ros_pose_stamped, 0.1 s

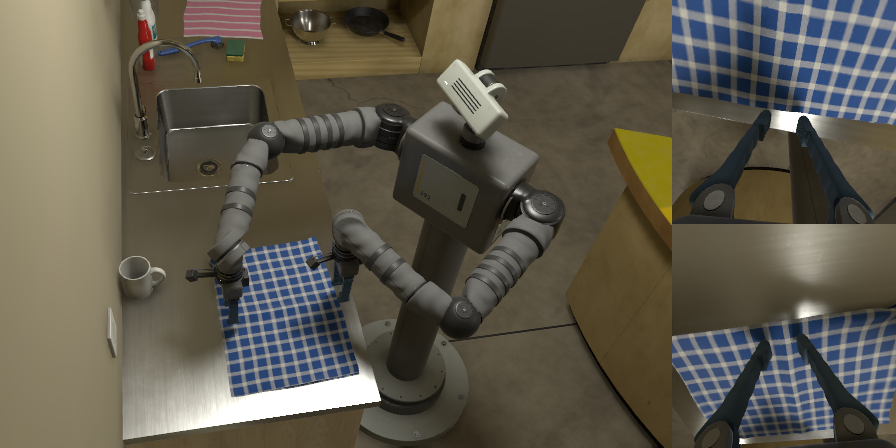R 652 -249 43, -1 0 -100, -57 -82 0, 41. L 411 -80 57, -1 0 -100, -57 -82 0, 41. Camera 1343 523 1567, -55 -38 -75, -64 76 8
right_pose: {position: {x: 0.6519, y: -0.2485, z: 0.0428}, orientation: {x: 0.954, y: -0.300, z: -0.002, w: 0.002}}
right_gripper: {position: 0.0406}
left_pose: {position: {x: 0.4109, y: -0.0797, z: 0.0573}, orientation: {x: -0.954, y: 0.300, z: 0.004, w: 0.001}}
left_gripper: {position: 0.0409}

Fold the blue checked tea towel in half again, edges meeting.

right_pose: {position: {x: 0.6526, y: -0.2492, z: 0.0188}, orientation: {x: 0.954, y: -0.299, z: -0.001, w: 0.001}}
left_pose: {position: {x: 0.4104, y: -0.0818, z: 0.0343}, orientation: {x: -0.954, y: 0.298, z: 0.003, w: 0.000}}
